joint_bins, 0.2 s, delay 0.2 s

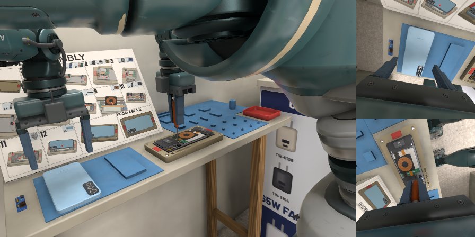R joints 84 4 -90 101 -96 91 11, 344 67 84, 0 0 -100, -100 8 0, 15. L joints 85 79 -93 122 -95 84 43, 362 341 74, 0 0 -100, 1 -100 0, 92. Torso joints 390. Base. Camera -116 395 271, 77 -56 -31, -60 -80 -6

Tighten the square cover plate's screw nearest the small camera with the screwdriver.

127 128 128 128 127 128 144 0 128 128 128 128 128 128 128 212 128 128 128 128
